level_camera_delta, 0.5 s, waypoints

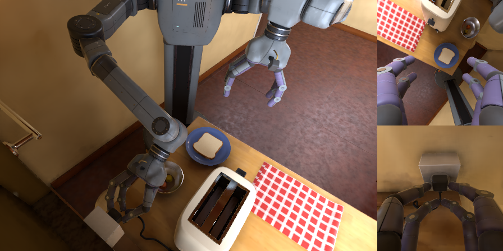R -138 664 206, -49 53 -69, -81 0 58, 37, tips 22 -28 174, 22 28 175, -22 11 175, -22 -9 175. L 223 454 502, -10 99 -12, -99 -8 15, 118, tips 22 71 176, 22 -67 176, -22 -67 176, -22 67 176. Camera 820, 6 78 62, 100 -8 0

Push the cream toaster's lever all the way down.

R534478548500500500516t500492501i500508501m500524501r500474501 L516580419472533508465t500484500i500522500m500522500r500478500
